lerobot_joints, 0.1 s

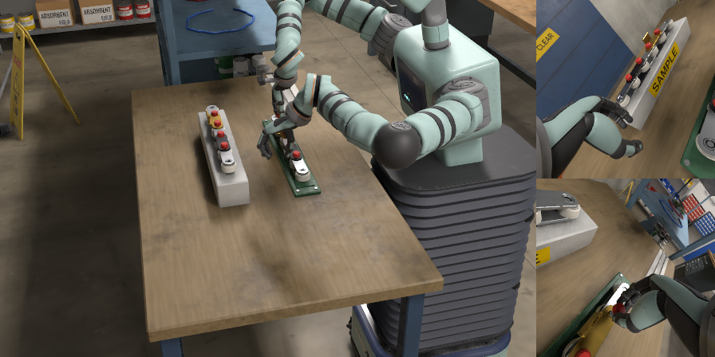R joints 119 64 -105 122 -118 109 -50, 432 -206 84, 0 21 -98, 0 -98 -21, 10, tips 13 28 104, 20 52 105, 6 49 105. L joints 93 64 -68 122 90 -85 88, 504 100 133, 0 0 -100, -94 34 0, 30, tips 13 -18 104, 20 -60 106, 5 -61 105. Torso joints 190. Base. Camera 771 1465 936, -15 -83 -53, -98 20 -4
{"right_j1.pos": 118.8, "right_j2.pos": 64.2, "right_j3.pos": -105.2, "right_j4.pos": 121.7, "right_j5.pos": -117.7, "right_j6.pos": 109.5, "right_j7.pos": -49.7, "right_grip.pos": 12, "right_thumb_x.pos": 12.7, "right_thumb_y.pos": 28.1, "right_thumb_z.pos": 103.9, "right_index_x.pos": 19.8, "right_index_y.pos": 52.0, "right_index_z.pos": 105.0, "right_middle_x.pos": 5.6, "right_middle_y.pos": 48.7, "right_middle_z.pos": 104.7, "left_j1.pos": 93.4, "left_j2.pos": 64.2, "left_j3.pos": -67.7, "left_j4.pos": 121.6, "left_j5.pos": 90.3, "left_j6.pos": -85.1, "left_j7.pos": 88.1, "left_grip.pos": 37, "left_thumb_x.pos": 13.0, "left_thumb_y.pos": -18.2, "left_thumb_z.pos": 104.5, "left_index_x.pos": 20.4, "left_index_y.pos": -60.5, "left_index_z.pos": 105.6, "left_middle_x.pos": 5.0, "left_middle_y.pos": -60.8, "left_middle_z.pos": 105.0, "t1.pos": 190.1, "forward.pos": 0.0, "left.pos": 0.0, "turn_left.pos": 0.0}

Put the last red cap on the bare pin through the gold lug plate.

{"right_j1.pos": 118.8, "right_j2.pos": 63.8, "right_j3.pos": -105.4, "right_j4.pos": 121.8, "right_j5.pos": -118.1, "right_j6.pos": 109.6, "right_j7.pos": -49.2, "right_grip.pos": 0, "right_thumb_x.pos": 14.6, "right_thumb_y.pos": 44.8, "right_thumb_z.pos": 97.1, "right_index_x.pos": 18.0, "right_index_y.pos": 41.0, "right_index_z.pos": 101.0, "right_middle_x.pos": 4.8, "right_middle_y.pos": 41.7, "right_middle_z.pos": 101.8, "left_j1.pos": 93.4, "left_j2.pos": 64.2, "left_j3.pos": -67.7, "left_j4.pos": 121.6, "left_j5.pos": 90.3, "left_j6.pos": -85.1, "left_j7.pos": 88.1, "left_grip.pos": 37, "left_thumb_x.pos": 13.1, "left_thumb_y.pos": -18.0, "left_thumb_z.pos": 104.5, "left_index_x.pos": 20.4, "left_index_y.pos": -60.6, "left_index_z.pos": 105.5, "left_middle_x.pos": 5.0, "left_middle_y.pos": -60.3, "left_middle_z.pos": 105.0, "t1.pos": 190.1, "forward.pos": 0.0, "left.pos": 0.0, "turn_left.pos": 0.0}
